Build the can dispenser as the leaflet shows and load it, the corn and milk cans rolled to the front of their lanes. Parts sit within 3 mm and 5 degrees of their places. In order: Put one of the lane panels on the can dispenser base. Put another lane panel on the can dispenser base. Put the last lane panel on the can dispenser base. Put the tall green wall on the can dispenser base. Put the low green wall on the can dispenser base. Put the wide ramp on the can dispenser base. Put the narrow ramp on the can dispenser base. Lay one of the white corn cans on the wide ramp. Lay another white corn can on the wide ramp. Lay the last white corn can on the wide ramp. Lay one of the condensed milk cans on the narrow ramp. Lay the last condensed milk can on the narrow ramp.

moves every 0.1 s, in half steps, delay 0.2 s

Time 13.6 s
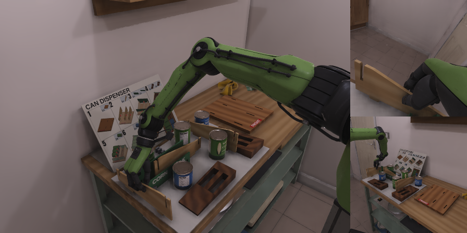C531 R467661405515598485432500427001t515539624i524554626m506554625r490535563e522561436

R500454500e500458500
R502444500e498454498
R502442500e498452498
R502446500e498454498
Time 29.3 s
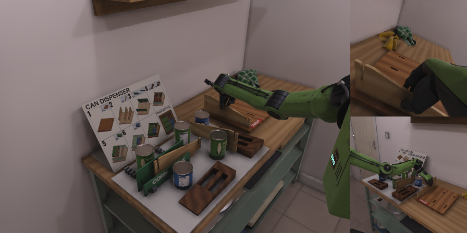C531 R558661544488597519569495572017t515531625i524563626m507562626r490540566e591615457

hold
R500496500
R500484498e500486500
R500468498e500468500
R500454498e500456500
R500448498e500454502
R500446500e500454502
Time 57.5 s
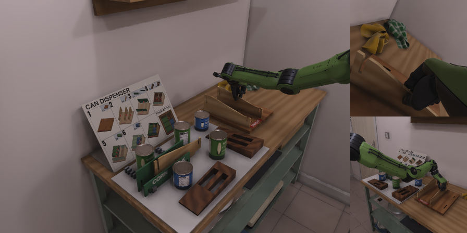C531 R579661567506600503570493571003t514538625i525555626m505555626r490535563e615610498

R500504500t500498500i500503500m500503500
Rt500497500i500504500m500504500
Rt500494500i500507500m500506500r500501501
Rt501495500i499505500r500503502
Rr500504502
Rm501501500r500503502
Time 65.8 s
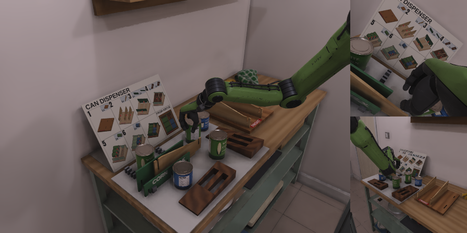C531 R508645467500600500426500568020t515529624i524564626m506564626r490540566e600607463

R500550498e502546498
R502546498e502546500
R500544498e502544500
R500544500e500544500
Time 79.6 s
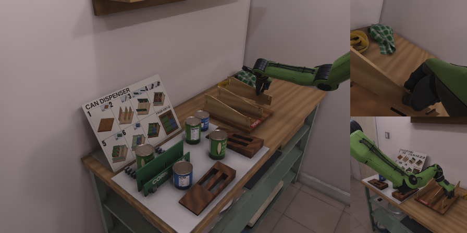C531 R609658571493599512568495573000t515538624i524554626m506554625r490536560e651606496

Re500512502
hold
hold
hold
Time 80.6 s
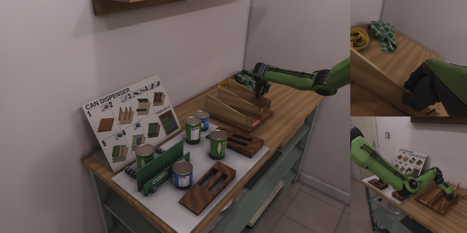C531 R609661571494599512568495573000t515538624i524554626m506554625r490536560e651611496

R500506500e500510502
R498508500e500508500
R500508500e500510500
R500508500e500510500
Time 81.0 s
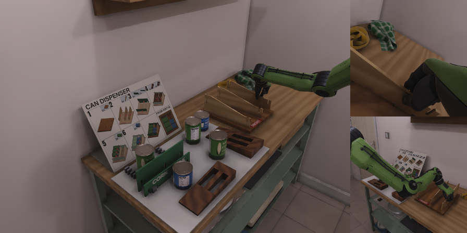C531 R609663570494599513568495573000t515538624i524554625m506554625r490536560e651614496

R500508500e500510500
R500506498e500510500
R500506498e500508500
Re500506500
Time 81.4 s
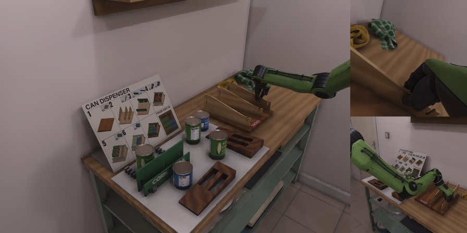C531 R609665571494599512568495573000t515538624i524554626m506554625r490536560e651615496

R500502500
hold
hold
R500502500t502518493i498490496m500492496
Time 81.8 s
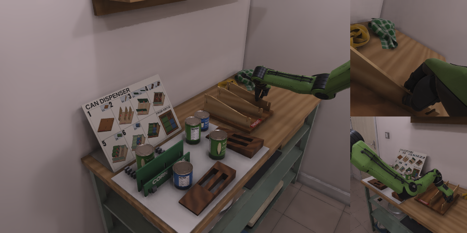C531 R609665571494599513568495573001t515538624i524554625m506554625r490536560e651616496

Rt501507498i499496499m500497499
R500502498t500499500i500501500m500501500
Rt500498500i500502500m499502500
Rt500497500i500503500m500503500
Rt500496500i500504500m500504500
R500500500t500495500i500506500m500506500r500502503
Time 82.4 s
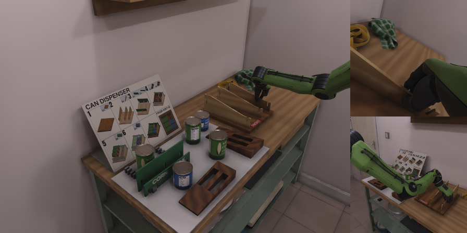C531 R609666570493599513568495573006t515536624i524556626m506556625r490536560e651616496

Rt500497500r500502504
Rm500503500r500502504
Rr500502503
hold
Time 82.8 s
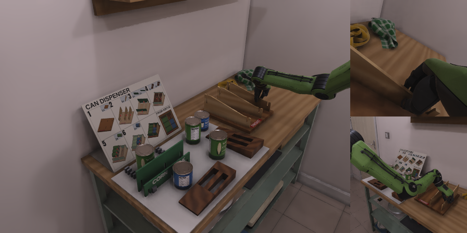C531 R609666570493599512568495573015t515532624i524562626m506562625r490538564e651616496

hold
R500496500
R498484502497500496500
R496470503497500494500
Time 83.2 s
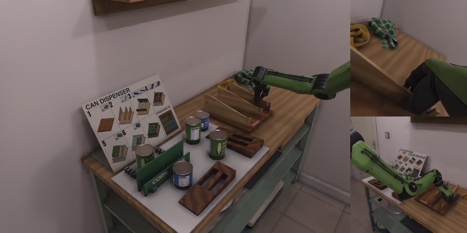C531 R609666570493599512568495573016t515531624i524562626m506562625r490540566e651616496

R494458503495500493500
R494452503494500491500
R496458501495500493500
R498472500
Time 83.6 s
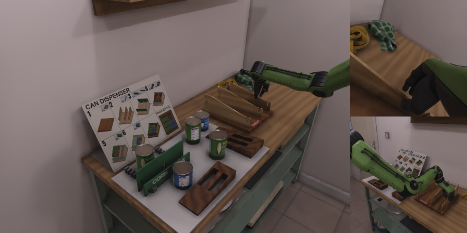C531 R608658571498600509568495574016t515531624i524562626m506562625r490540566e648613498

R500486500
R502496500500500498500
hold
R500500500
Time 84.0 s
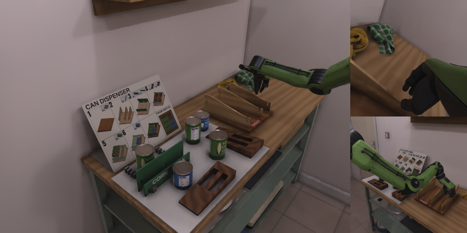C531 R608654571500600508568494574016t515531624i524562626m506562625r490540566e648612499

hold
R500492500
R500478500e500482500
R500462500e500464500
R500450498e500454500
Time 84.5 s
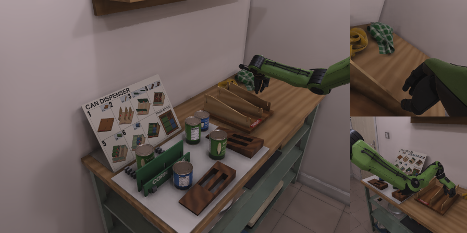C531 R608652571501600508567494574016t515531624i524562626m506562625r490540566e648611500

R500448498e500454502
R500452500e500456500
R500456500e500458500
R500458500e500458500
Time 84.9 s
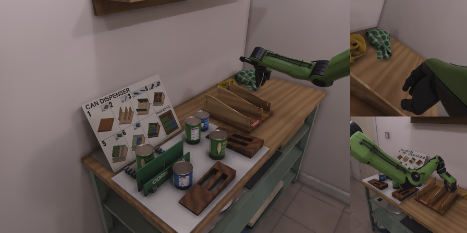C531 R608641571501600508568494574016t515531624i524562626m506562625r490540566e648601500

R500458498e500458500
R500466498e500460498
R500482498e499472496
hold
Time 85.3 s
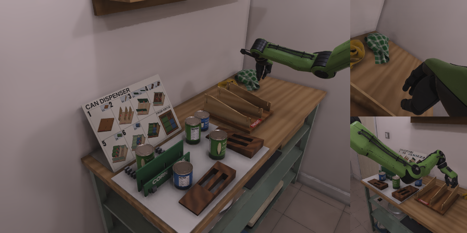C531 R608632571501600508567494574016t515531624i524562626m506562625r490540566e648592500

R500500500
hold
hold
R502500502500500498500t500499500i500501499m501501500
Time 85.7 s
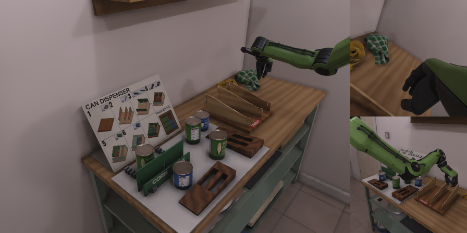C531 R608632571500600507567494574016t515531624i524562626m506562625r490540566e648590499

R515506503494494491500t500498500i500502499m501502500
R530516509489486484500i500502500
R543524515481478475500
R556530516476472470500
R562532515476470470500
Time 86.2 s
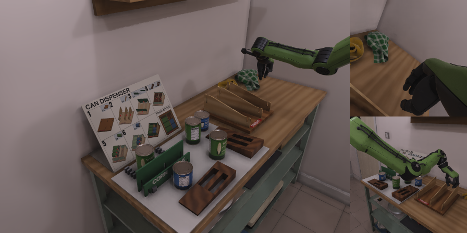C531 R611634572506600504563493577019t515530624i524564625m507564625r490540566e648590500

R563530511476472470500
R550522507479478475500
R536514506485484484500
R517506503492490491500
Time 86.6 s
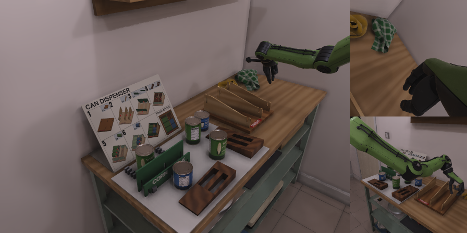C531 R626641575532594488543497590020t515530624i524564625m507564625r490540566e650588501

hold
hold
hold
hold
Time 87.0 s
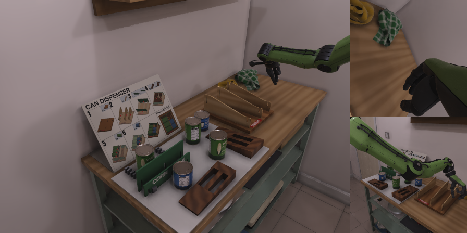C531 R629642576538592485537500593020t515530624i524564625m507564625r490540566e650588501

R500500500
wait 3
B500500504
B500500512
B500500521
R496498499 B500500530
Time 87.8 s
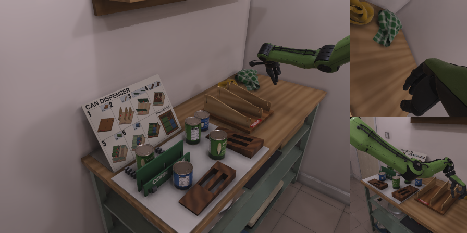C531 R628642576538592486536500593020t515530624i524564625m507564625r490540566e648588501

B500500538
B500500546
R498500498 B500500553
B500500560
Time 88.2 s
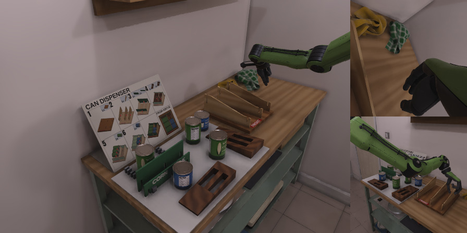C531 R613642573538592489529500596020t515530624i524564625m507564625r490540566e640588501

R498500498500500500500 B500500566
B500500570
B500500575
B500500578
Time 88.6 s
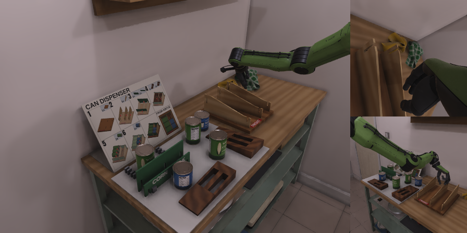C531 R577642561540592496509500600020t515530624i524564625m507564625r490540566e615588495

B500500581
R500498498 B500500583
B500500584
B500500583
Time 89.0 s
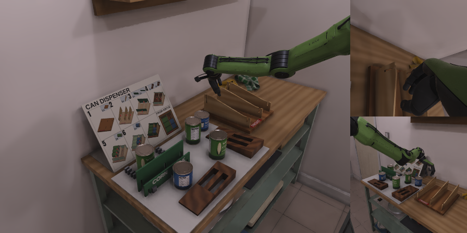C531 R538642539539592506486500599020t515530624i524564625m507564625r490540566e590588483

B500500582
B500500581
B500500578
B500500573
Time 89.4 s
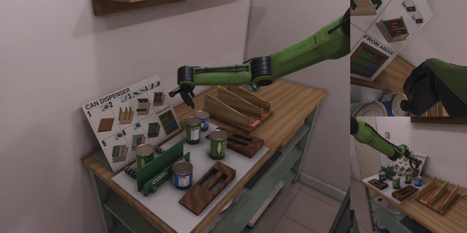C531 R504642506537592515462500592020t515530624i524564625m507564625r490540566e569588465

B500500568
B500500564
B500500557
R500500502 B500500550
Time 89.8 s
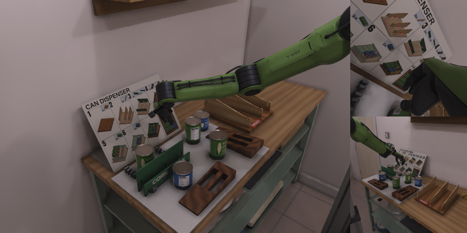C531 R485642475533592522445500583020t515530624i524564625m507564625r490540566e558588450

B500500542
B500500535
B500500526
R500500502 B500500518
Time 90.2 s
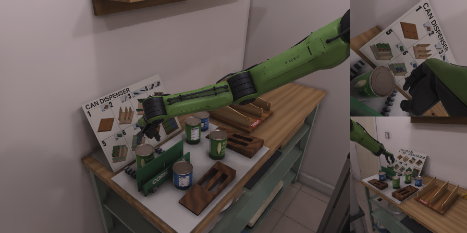C531 R472642446529592528432500573020t515530624i524564625m507564625r490540566e548588433

B500500509
R500500502 B495500503
B482500500
B466500499
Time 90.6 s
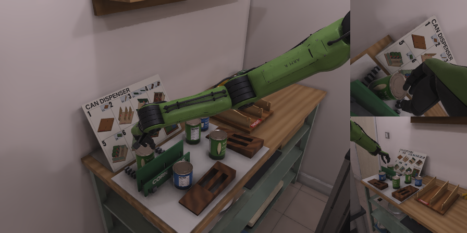C531 R470642438528592529428500570020t515530624i524564625m507564625r490540566e547588430

B455500499
B453500499
B460500500
B475500500
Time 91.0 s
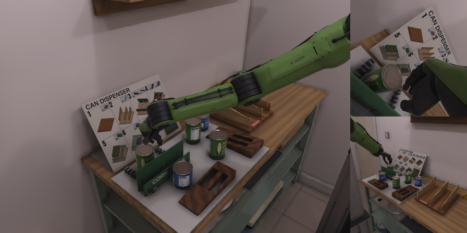C531 R481642449528592529429500570020t515530624i524564625m507564625r490540566e559588442

B491500503
B500500512
B501500522
B500500522
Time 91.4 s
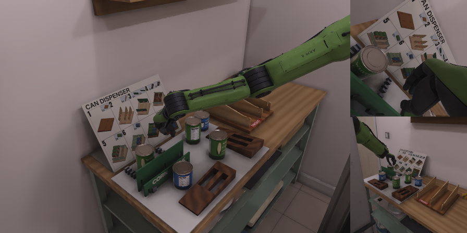C531 R487642455527592529428500570020t515530624i524564625m507564625r490540566e563588445

B500500512
hold
hold
hold
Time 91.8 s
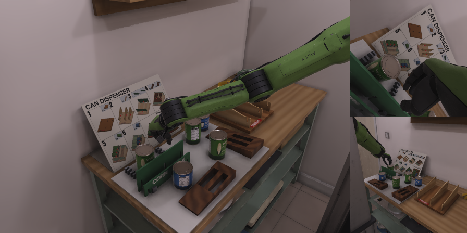C531 R485642445526592530425500566020t515530624i524564625m507564625r490540566e561588440

hold
hold
R503504504
R510532521500504500500
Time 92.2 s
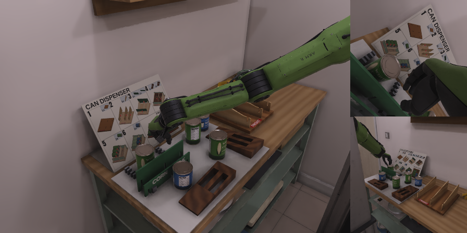C531 R484642446526592530425500566020t515530624i524564625m507564625r490540566e561588440

R519556535502506500500
R515544528
R506516511
hold
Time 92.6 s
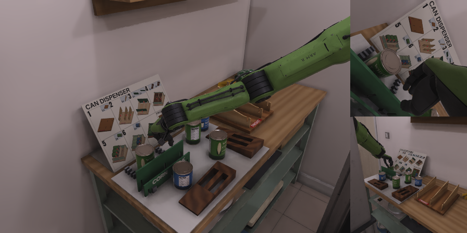C531 R486648450527591530427499568020t515530624i524564625m507564625r490540566e563589441

hold
hold
R500500500
R500510500e500510500
